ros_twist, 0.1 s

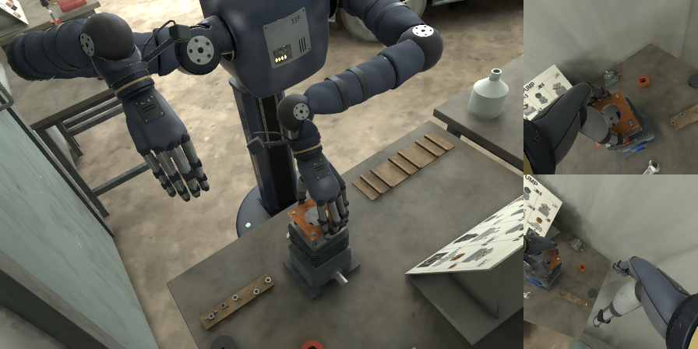R 411 -396 445, 0 0 -100, 100 0 0, 96, tips 15 -12 123, 21 106 124, 4 106 125, -13 107 122, -28 104 102. L 485 -205 213, 1 -16 -99, -100 3 -1, 81, tips 15 0 125, 20 -99 126, 5 -92 126, -13 -94 122, -28 -95 107. Base. Camera 894 -457 894, -63 25 -74, 52 84 -16

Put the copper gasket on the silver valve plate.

right_twist: {linear: {x: 0.000, y: 0.000, z: 0.000}, angular: {x: 0.00, y: 0.00, z: 0.00}}
right_gripper: {position: 0.096}
right_thumb: {thumb_x: 0.000, thumb_y: 0.000, thumb_z: 0.000}
right_index: {index_x: 0.000, index_y: 0.000, index_z: 0.000}
right_middle: {middle_x: 0.000, middle_y: 0.000, middle_z: 0.000}
right_ring: {ring_x: 0.000, ring_y: 0.000, ring_z: 0.000}
right_little: {little_x: 0.000, little_y: 0.000, little_z: 0.000}
left_twist: {linear: {x: -0.002, y: 0.004, z: -0.019}, angular: {x: 0.00, y: 0.00, z: 0.00}}
left_gripper: {position: 0.066}
left_thumb: {thumb_x: 0.000, thumb_y: 0.000, thumb_z: 0.000}
left_index: {index_x: 0.000, index_y: 0.000, index_z: 0.000}
left_middle: {middle_x: 0.000, middle_y: 0.000, middle_z: 0.000}
left_ring: {ring_x: 0.000, ring_y: 0.000, ring_z: 0.000}
left_little: {little_x: 0.000, little_y: 0.000, little_z: 0.000}
cmd_vel: {linear: {x: 0.000, y: 0.000}, angular: {z: 0.00}}
